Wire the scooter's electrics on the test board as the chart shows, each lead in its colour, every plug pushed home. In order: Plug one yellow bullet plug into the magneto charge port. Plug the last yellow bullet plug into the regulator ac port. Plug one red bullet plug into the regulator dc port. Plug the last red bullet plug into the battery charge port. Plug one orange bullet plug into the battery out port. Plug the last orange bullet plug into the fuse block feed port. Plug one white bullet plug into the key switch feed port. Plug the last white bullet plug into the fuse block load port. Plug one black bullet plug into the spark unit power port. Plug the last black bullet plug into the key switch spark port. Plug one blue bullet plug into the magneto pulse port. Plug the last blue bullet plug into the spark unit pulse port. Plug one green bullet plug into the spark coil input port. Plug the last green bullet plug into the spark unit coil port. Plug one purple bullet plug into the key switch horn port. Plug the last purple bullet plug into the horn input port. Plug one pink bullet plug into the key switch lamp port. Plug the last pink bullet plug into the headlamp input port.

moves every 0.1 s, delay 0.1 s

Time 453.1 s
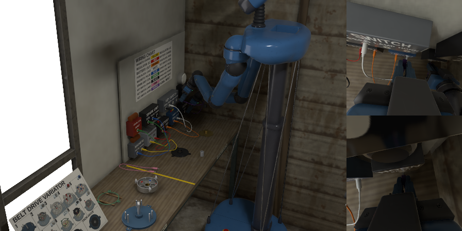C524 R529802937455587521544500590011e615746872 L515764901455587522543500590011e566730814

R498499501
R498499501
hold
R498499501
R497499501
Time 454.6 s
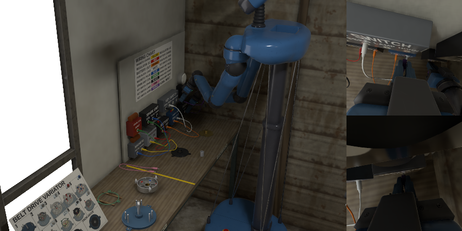C524 R528802937456587521543500590011e614745873 L515764901455587522543500590011e566730813

hold
hold
R499499501501501501500
R499499502
R498499502
R497499502
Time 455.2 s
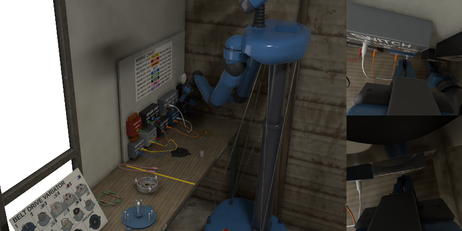C524 R528802937456587521544500590011e614745873 L515764900455587522543500590011e566730813

hold
R496499503
R495499503
R495499504
R494500504
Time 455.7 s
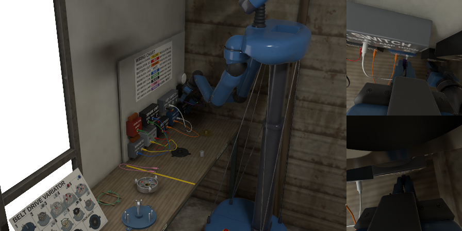C524 R528802937456588521544500590011e614745874 L516764900455587522543500590011e567730814

R493500504
R493500504
R492500504
R492500504
R493499504
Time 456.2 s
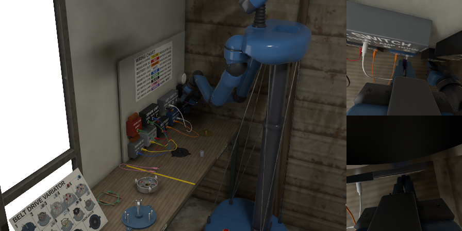C524 R526803938457588521544500590011e613745874 L516764901455587522543500590011e567730814

hold
hold
R495499503
R497499502
R498499501
R500499500
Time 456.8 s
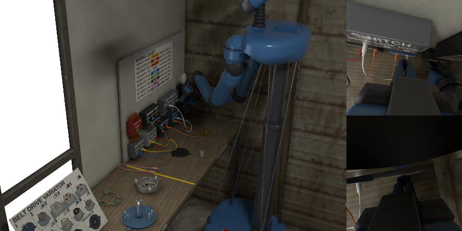C524 R526803938456587521544500590011e613745874 L515764901455587522543500590011e566730813

R501499499
R502499498
R503499498
hold
hold
hold
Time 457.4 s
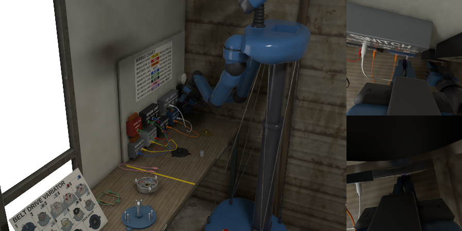C524 R526803938455587522544500590011e614745873 L515765901455587522543500590011e566730814

hold
hold
R503499498
hold
hold
R501499499500500500500
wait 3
R500499500
hold
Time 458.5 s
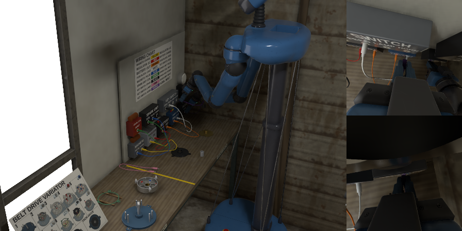C524 R526803938455587522544500590011e614745873 L515764901455587522543500590011e567730813

hold
hold
R500500500500500500516
hold
hold
hold
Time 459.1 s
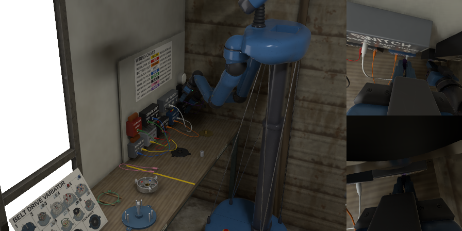C524 R526803938455587522544500590024e613745873 L515764901455587522543500590011e567730813

hold
hold
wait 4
L499500501
L497500502
L496499503
